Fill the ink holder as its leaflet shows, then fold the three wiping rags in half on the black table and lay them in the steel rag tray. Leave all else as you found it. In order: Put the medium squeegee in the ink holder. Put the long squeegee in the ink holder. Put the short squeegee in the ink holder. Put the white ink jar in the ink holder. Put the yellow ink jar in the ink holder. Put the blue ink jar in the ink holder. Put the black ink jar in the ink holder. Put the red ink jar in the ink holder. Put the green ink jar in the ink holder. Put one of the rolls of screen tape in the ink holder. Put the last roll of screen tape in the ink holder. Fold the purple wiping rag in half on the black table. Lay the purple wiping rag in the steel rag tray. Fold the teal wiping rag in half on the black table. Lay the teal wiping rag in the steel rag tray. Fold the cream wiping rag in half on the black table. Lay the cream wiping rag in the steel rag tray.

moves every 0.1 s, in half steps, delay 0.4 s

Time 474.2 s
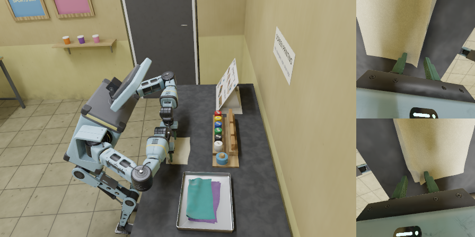C535 R464774534504600500599496487043e441726460 L470774585503600500401502513044e472702660

R500508500
hold
L500506500
R500506500
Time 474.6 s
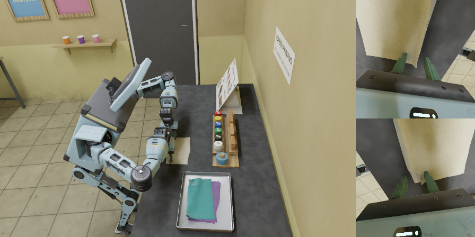C535 R464775534504600500599496487043e441727460 L470775585503600500401503513044e472702660

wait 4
R502508500500500502496 L502506500500502500495
R504508499 L504508499
R504506499500500502494 L504506499500500502491
R502506500 L504506499
R502508500500498502495 L502508500500500502496
R504508499 L504508499
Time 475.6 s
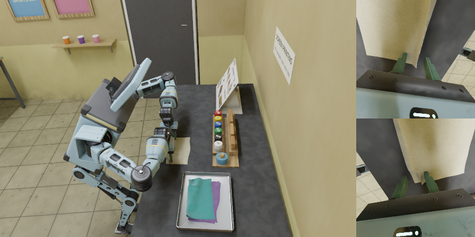C535 R464775534504600500599496487043e441727460 L470775585504600500401503513044e472702660

R502506500501500504496 L502506500500500502495
R504506499 L504506499
R502508500502500502496 L502508500498500502496
R504508499 L504508499
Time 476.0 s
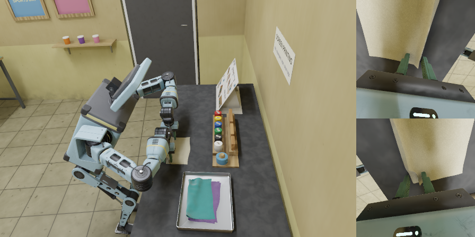C535 R465775533505600500599495487030e441727460 L471775585504600500401504513031e472702660

R504506499500500500494 L502506500500500502495
R506506499 L504506499
R506508499500500502494 L504508499500500502495
R506506499 L504508499
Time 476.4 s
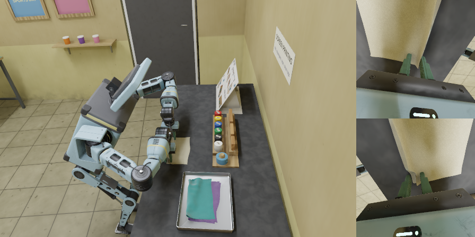C535 R466775533504600500599496487023e441727460 L472775585504600500401504513023e472703660

R508506499500500500495 L506508499500500502494
R510508499 L508508499
R510508497500500500496 L510508501500500500495
R510506497 L510508501
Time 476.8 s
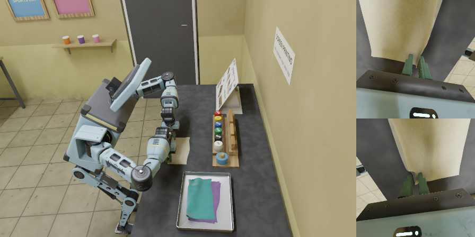C535 R466775534504600500599497487015e441727460 L472775584504600500401504513015e472703660

R508506497500500500495 L510508501500500500495
R506508497 L508506501500500500495
hold
hold
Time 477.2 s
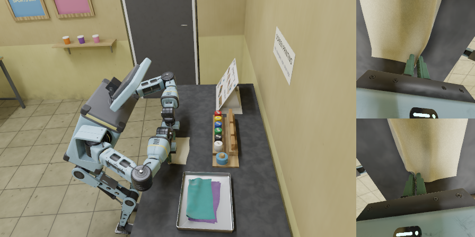C535 R467775534503600501599497487006e441727460 L473775584503600500401503513009e472703660

R504506497
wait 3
L506506501
R504504497498502500500 L506504499
R506500497 L508500499502498500500
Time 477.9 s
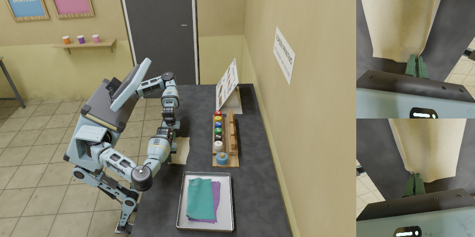C535 R467775533503600501599497487002e441727460 L473774584503600499401503514006e472703660

R508494499498500502500 L510494499
R512484500 L514488496
R516476500 L518484496500500500490
R522472499 L523478495
R530468498498502498500 L530470496
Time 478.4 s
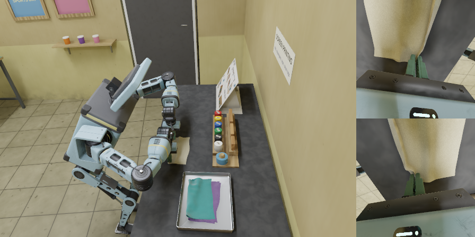C535 R468774533503600500599497487002e441727460 L474773584503600500401503513004e472702660

R536464497 L538466495
R538464497500500498500 L542466494500500498500
R540464494 L544464494
R540464494500500498500 L544462494499500496500
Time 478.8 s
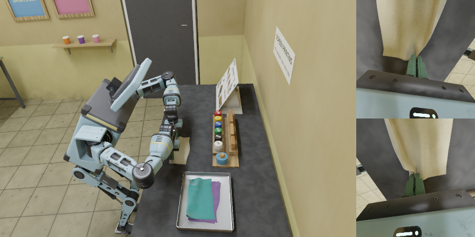C535 R472769533502600499599497487002e443724462 L478769583502600500401502513003e472701659

R540464494 L542462496
R540464494499500496500 L542462496
R540464494 L542462496500500498500
R540464494 L542462494499500496500
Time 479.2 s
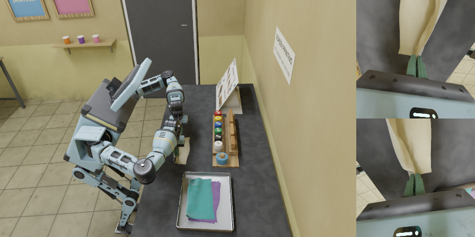C535 R481761532503600499599496486002e445720464 L487761582503600500401503513003e472698658

R538462497500500498500e508470515 L542462494499500496500e498478484
R538462497499500496500e506458513 L542462494
R538462497499500496500e504458512 L540462494499500496500
R538462495499500496500e504464514 L537464493
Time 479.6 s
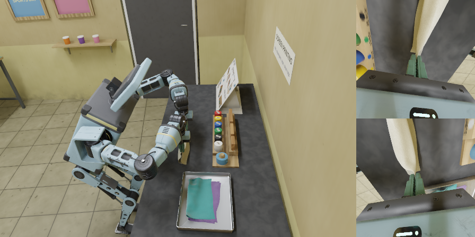C535 R490753531505600499599495486002e447715467 L497752581505600500401505513003e472695656

R538460495499500496500 L536462495499500496500
R538458495499500494500 L534458495499500494500
R536462495 L534462495
R536460495499500496500 L534462495499500496500
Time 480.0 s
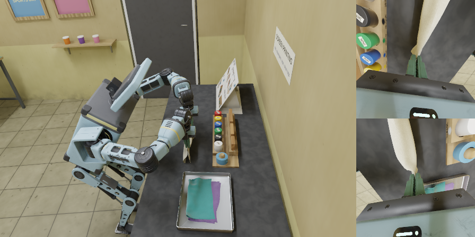C535 R498744530507600499599493486002e449707470 L506744580507600499401507513002e472691652

R534462495499500494500 L532464496499500494500
R530464496 L530464496
R526468496499500496500 L524470497499500496500
R520476497 L520476497
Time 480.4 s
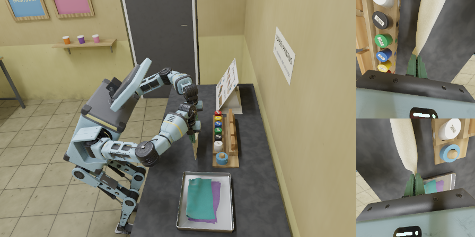C535 R506735529510600498599490486002e450702474 L513735579510600499401510513002e472688648

R514484498 L514484498
R510490499500500498500 L510490499500500498500
hold
L500498500
